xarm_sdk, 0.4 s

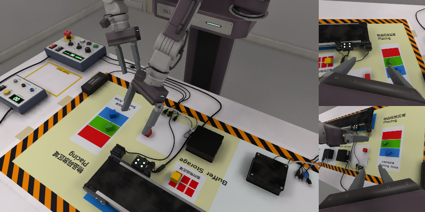R 449 -97 920, 28 42 -86, 37 -88 -30, 46. L 609 31 876, 44 -19 -88, -35 -94 3, 110. Camera 992 347 1456, -59 -35 -73, -52 85 1
right.set_servo_cartesian([449.1, -96.6, 920.5, -160.6, -23.9, 14.9])
right.set_gripper_position(355)
left.set_servo_cartesian([608.7, 31.0, 875.7, 178.2, -28.5, -19.8])
left.set_gripper_position(850)

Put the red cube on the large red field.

right.set_servo_cartesian([485.8, -31.0, 882.7, -172.3, -21.3, 5.7])
left.set_servo_cartesian([650.6, 122.6, 879.4, 179.4, -28.3, -14.3])
